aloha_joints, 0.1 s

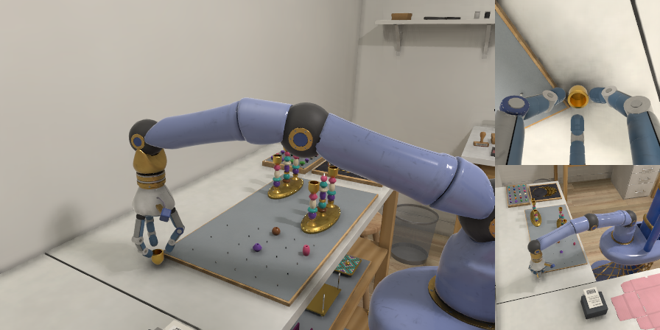R joints -17 64 -7 40 7 76 -18, 680 161 866, 0 0 -100, 86 50 0, 35, tips 0 -26 147, 22 12 147, -22 13 146. Torso joints 481. Base. Camera 92 715 1330, 50 -80 -33, -85 -53 0
[-0.295, 1.108, -0.126, 0.706, 0.120, 1.331, -0.317, 0.25, 0.000, -0.026, 0.147, 0.022, 0.012, 0.147, -0.022, 0.013, 0.146, 0.481, 0.000, 0.000, 0.000]

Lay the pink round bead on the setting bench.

[-0.288, 1.052, -0.127, 0.738, 0.116, 1.356, -0.327, 0.25, 0.000, -0.026, 0.147, 0.022, 0.012, 0.146, -0.022, 0.013, 0.146, 0.481, 0.000, 0.000, 0.000]
